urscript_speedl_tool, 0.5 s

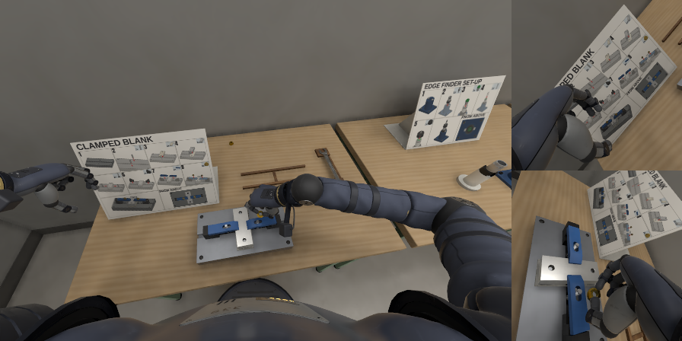R 16 566 245, 0 100 0, -93 0 37, 5, tips 18 32 106, 19 60 108, 6 45 65, -10 41 58, -22 41 53. L -434 408 221, 0 100 0, -16 0 -99, 49, tips 15 -15 124, 24 -78 125, 6 -79 125, -10 -40 66, -21 -39 60. Base. Camera 680, 0 80 59, 100 0 0

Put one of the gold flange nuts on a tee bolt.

speedl(in_tool([0.023, 0.003, -0.002, 0.01, 0.01, -0.02]), a=5) # right
rq_move(255) # right
set_thumb([0.000, 0.000, 0.000]) # right
set_index([0.000, 0.000, 0.000]) # right
set_middle([0.000, 0.000, 0.000]) # right
set_ring([0.000, 0.000, 0.000]) # right
set_little([0.000, 0.000, 0.000]) # right
speedl(in_tool([0.000, 0.000, 0.000, 0.00, 0.00, 0.00]), a=5) # left
rq_move(125) # left
set_thumb([0.000, 0.000, 0.000]) # left
set_index([0.000, 0.000, 0.000]) # left
set_middle([0.000, 0.000, 0.000]) # left
set_ring([0.000, 0.000, 0.000]) # left
set_little([0.000, 0.000, 0.000]) # left
set_base([0.000, 0.000, 0.000])
